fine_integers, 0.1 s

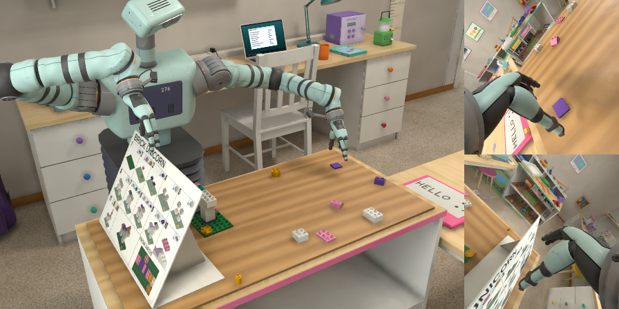R 515 -151 332, 3 0 -100, 100 0 3, 81, tips 13 -10 103, 18 89 104, 3 89 105. L 413 545 64, 2 -1 -100, -99 14 -2, 61, tips 13 11 103, 13 -89 104, 5 -37 63. Base. Camera 1528 -441 797, -80 41 -45, 47 88 -4
51525,-15135,33152,22127,22042,329,8060,1264,-1028,10332,1783,8898,10428,339,8949,10526,41292,54543,6427,-20530,23610,-300,6104,1260,1063,10320,1298,-8930,10363,506,-3672,6282,0,0,0

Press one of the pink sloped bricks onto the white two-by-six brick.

51530,-15129,33149,22126,22041,337,8060,1259,-1023,10334,1785,8896,10429,338,8947,10527,41244,54461,5926,-20531,23609,-300,4889,1260,263,10420,1298,-7530,9763,510,-3673,6276,4,-3,1
